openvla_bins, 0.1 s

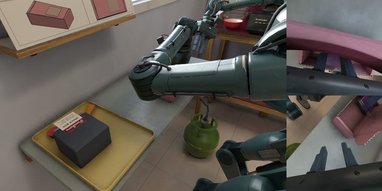R 266 -220 922, -31 94 14, -86 -21 -47, 36. L 123 -86 808, -14 73 67, 63 -46 63, 29. Base. Camera 475, -2 -82 -58

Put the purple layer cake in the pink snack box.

128 128 128 128 128 128 83 127 133 132 128 128 128 61 128 128 128
